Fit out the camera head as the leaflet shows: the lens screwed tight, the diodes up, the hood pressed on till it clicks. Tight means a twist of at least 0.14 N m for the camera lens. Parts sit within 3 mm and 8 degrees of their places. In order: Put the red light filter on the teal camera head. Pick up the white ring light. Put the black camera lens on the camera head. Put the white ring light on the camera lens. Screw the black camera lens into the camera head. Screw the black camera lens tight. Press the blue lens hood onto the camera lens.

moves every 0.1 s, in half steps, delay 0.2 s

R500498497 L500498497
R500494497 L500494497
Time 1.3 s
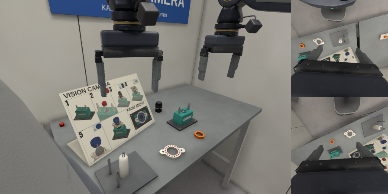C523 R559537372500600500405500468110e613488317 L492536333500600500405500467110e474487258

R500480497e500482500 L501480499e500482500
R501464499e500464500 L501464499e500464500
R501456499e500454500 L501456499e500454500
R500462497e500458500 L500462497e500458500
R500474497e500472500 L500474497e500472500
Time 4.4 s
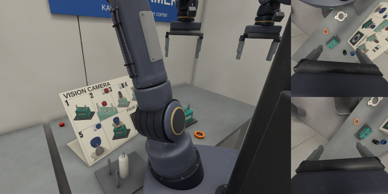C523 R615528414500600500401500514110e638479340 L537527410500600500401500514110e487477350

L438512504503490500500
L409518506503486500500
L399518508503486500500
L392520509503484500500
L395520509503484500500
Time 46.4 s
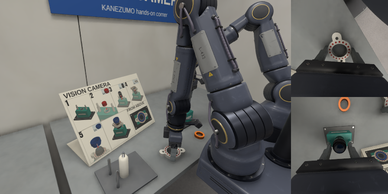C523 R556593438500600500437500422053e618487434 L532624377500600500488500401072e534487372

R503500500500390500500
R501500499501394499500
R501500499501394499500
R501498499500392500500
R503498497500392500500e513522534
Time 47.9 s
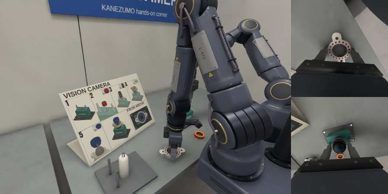C523 R556594438500600500582500557053e624500455 L532624377500600500488500401072e534487372

R501498499500392500500e505532528
R501500499500398500485
R501500499500432500500
R503498497500466500500
hold
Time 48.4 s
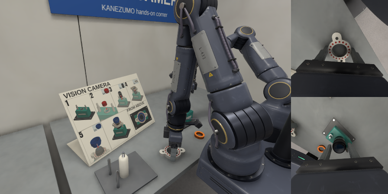C523 R556594438500600500499500600053e626508462 L532624377500600500488500401072e534487372

R501500499
hold
hold
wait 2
R501500499500516500500
R501500499500536500500
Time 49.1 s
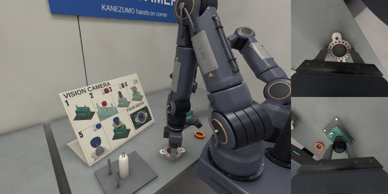C523 R557593438500600500494500600043e626508462 L532624377500600500488500401072e534487372

R501500499500566500500
R501500499500592500500
R500500500500606500500
R500500500500610500500
R500500500501608501500e495478480
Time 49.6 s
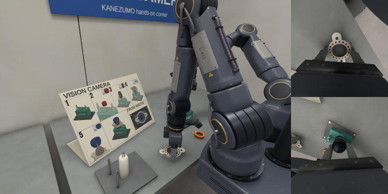C523 R556593438500600500555500584043e625503458 L532624377500600500488500401072e534487372

R501500501501610501500
R501500501500608500500
R501500501500610500500
R501500501501608501500
R503500500503608500500
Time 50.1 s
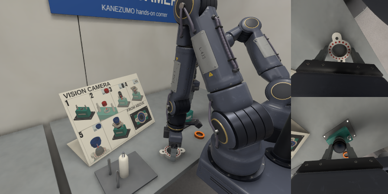C523 R556593438500600500600500499043e624497452 L532624377500600500488500401072e534487372

R503500500500610500500
R503500500500608500500
R504500502500606500500
R504500502501610499500
R506500500501610499500
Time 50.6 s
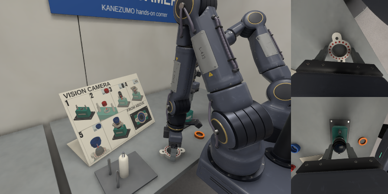C523 R556593438499600500555500416043e622492444 L532624377500600500488500401072e534487372

R504500499501610499500
R504500499500608500500
R504500499500608500500e492490477
R504500499500608500500
R504500499500610500500
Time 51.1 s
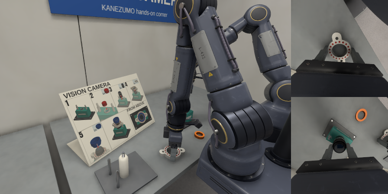C523 R556593438499600500468500405043e619488438 L532624377500600500488500401072e534487372

R504500499500610500500
R504498499500606500500
R503498497500608500500
R503498497500610500500
R503498497500610500500
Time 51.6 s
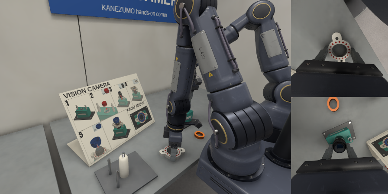C523 R556594438500600501401500484043e616485428 L532624377500600500488500401072e534487372

R503498497500608500500
R503498497500608500500
R503498497500610500500
R501498499500608500500
R501498499500606500500
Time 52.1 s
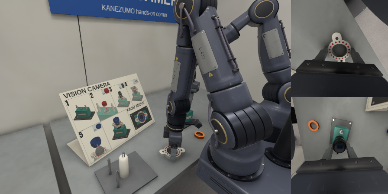C523 R556594438500600500434500575043e612483419 L532624377500600500488500401072e534487372

R501498499500608500500e484498468
R501498499500602500510
R501498499500568500500e481502466
R501498499500534500500
R500498500500512500500
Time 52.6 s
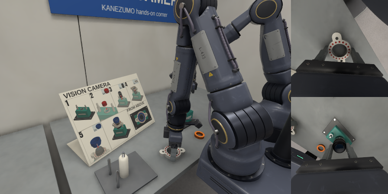C523 R556594438500600500515500599043e608483410 L532624377500600500488500401072e534487372

hold
hold
hold
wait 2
R503500497501484501500
R503500497501464501500
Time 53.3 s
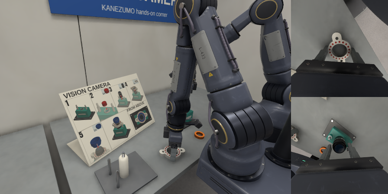C523 R556593438500600500520500598053e607483409 L532624377500600500488500401072e534487372

R503498500500434500500
R503498500500406500500
R501498499500394500500
R501500499500394500500
R501498499500394500500
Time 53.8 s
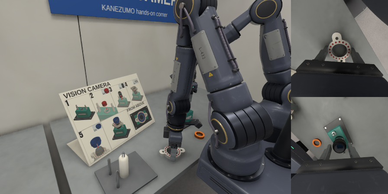C523 R556594438500600500456500590053e611483415 L532624377500600500488500401072e534487372

R503498500500390500500
R503500500500394500500
R501500499500394500500
R501498499500392500500
R501498499500392500500
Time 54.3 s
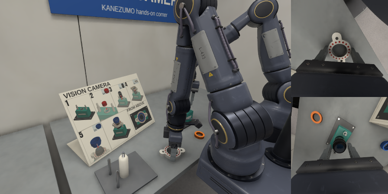C523 R556594438500600500401500514053e614484424 L532624377500600500488500401072e534487372

R501498499500392500500
R501500499500392500500
R501500499500392500500
R501500499501392499500
R501498499501390499500
